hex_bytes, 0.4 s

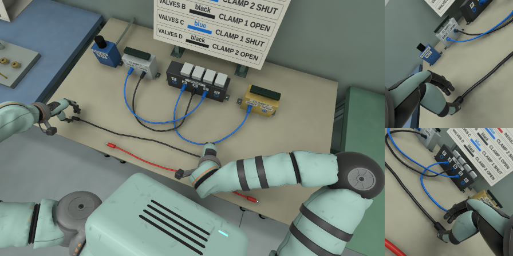R 49 658 152, 1 100 0, 25 0 97, 25, tips 13 21 105, 20 59 105, 5 58 105. L -450 656 309, 0 100 0, -30 0 -95, 25, tips 13 -21 104, 20 -58 105, 6 -58 105. Base. Camera 687, 0 93 37, 100 0 0

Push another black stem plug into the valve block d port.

8127F38CE800800800B0D80080080080080080080080080080C8048D0800800800B15800800800800800800800800800800800800
